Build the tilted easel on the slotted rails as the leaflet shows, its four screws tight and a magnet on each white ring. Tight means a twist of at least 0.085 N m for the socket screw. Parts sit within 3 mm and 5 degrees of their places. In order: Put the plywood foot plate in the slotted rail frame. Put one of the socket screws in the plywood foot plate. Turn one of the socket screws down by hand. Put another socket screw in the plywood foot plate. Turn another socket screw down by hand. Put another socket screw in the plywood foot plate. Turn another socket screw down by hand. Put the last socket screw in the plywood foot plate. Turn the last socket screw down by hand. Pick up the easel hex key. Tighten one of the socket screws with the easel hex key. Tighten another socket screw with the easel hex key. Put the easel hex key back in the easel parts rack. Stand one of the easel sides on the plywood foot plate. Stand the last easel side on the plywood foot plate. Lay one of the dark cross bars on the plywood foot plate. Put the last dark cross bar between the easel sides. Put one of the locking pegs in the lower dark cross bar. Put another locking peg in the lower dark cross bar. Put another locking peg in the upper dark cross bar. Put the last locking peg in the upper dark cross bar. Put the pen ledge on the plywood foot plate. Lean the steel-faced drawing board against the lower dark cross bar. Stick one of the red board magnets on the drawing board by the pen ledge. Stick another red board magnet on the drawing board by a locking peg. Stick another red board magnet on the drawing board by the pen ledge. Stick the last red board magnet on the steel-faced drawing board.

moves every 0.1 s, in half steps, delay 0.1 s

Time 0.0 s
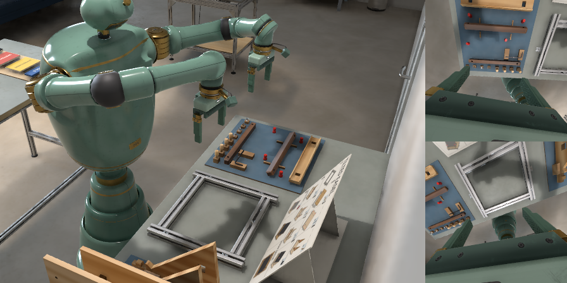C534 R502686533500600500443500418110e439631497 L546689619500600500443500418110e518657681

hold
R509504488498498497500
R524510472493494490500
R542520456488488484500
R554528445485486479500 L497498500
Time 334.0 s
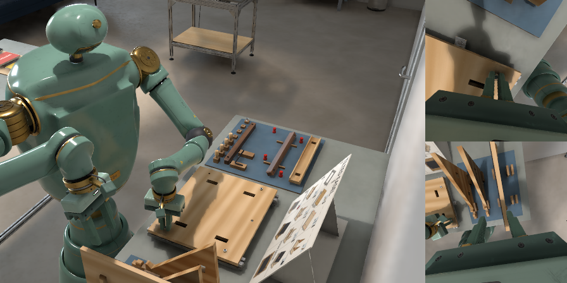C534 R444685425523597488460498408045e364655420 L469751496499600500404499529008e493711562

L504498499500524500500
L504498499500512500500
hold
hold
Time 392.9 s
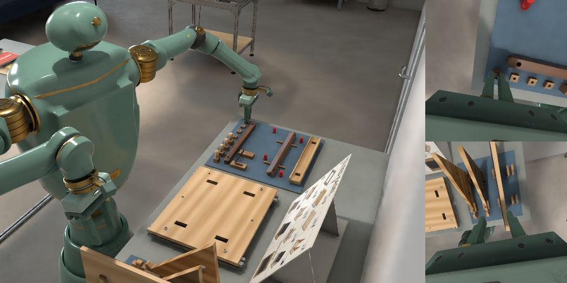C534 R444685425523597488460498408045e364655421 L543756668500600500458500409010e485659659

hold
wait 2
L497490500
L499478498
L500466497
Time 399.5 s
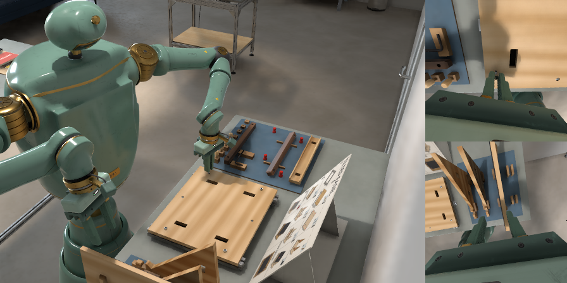C534 R444685425523597488460498408045e364654421 L502747566501600500436500423009e508670635

hold
hold
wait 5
L501500502
hold
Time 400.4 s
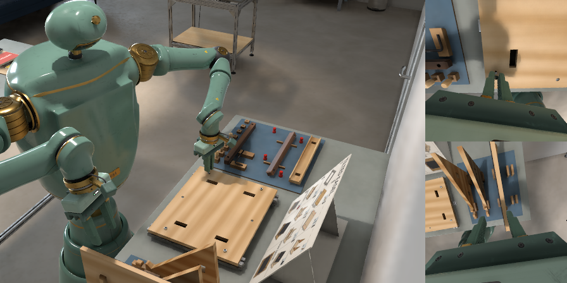C534 R444685425523597488460498408045e364654421 L502747566501600500436500423009e508670635

L501502502
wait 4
L501500502
hold
L500502500
hold
hold
L500500500
hold
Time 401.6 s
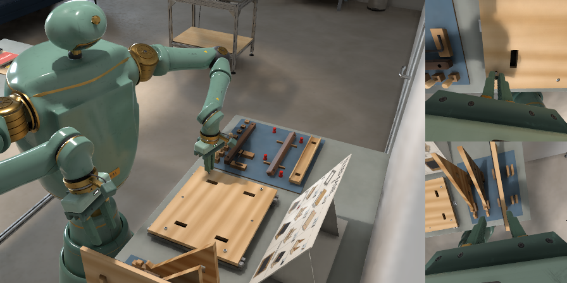C534 R444685425523597488460498408045e364654421 L502747566501600500436500423009e508670635

hold
L500502500
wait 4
L500500500
hold
hold
hold
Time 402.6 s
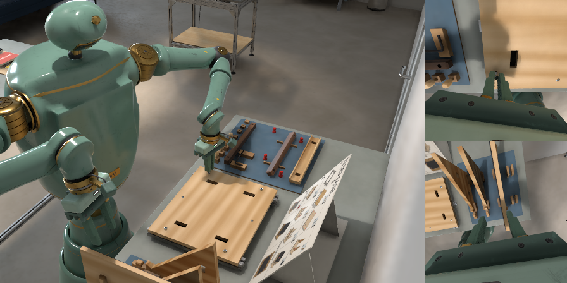C534 R444685425523597488460498408045e364654421 L502747566501600500436500423009e508670635

L500502500
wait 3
L498500501
hold
L498500501
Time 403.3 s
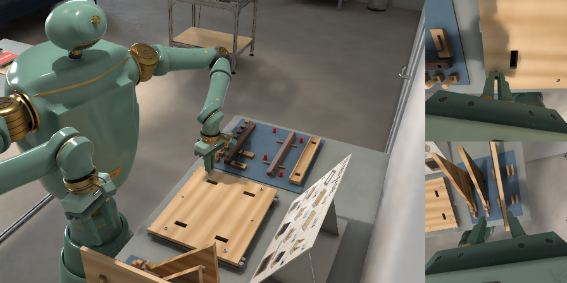C534 R444685425523597488460498408045e364654421 L502747566501600500436500423009e508670635

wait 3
L498504501
hold
L498504501
L499504498
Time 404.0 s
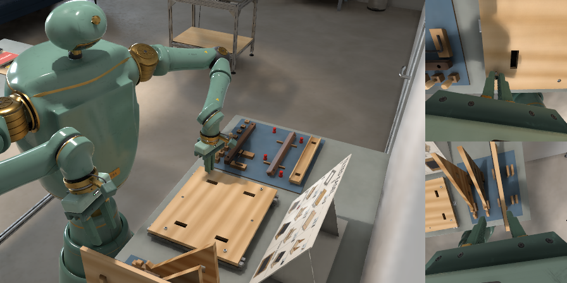C534 R444685425523597488460498408045e364654421 L502748566501600500436500423009e508670635

L499504498
L500502500
L500502503
L500504503
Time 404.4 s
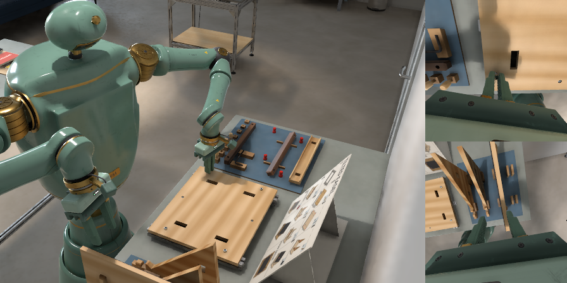C534 R444685425523597488460498408045e364654421 L502749566501600500436500423009e508670634

L498504501
L498504501
hold
L500502500
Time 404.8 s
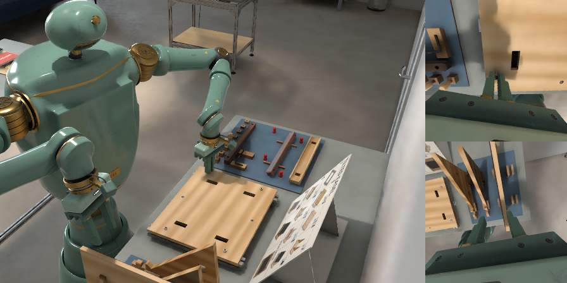C534 R444685425523597488460498408045e364654421 L502749566501600500436500423009e508671635

L500504500
L498504501
L498502501
hold
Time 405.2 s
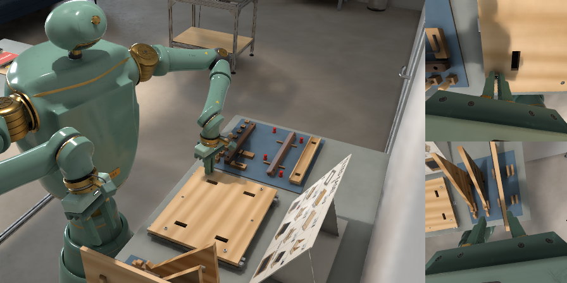C534 R444685425523597488460498408045e364654421 L502750566501600500436500423009e508671634

hold
hold
hold
hold
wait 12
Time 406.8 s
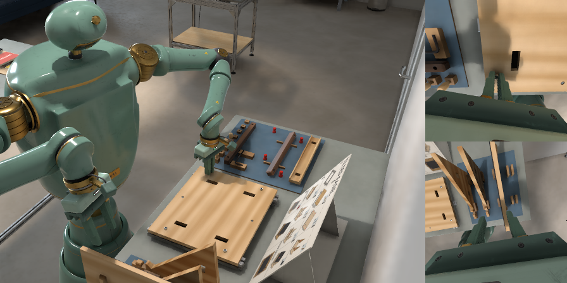C534 R444685425523597488460498408045e364654421 L502750566501600499436500423008e508671634

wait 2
L498500501500504500500
L498500501500516500500
L498500501500526500500
L498500501500530500500
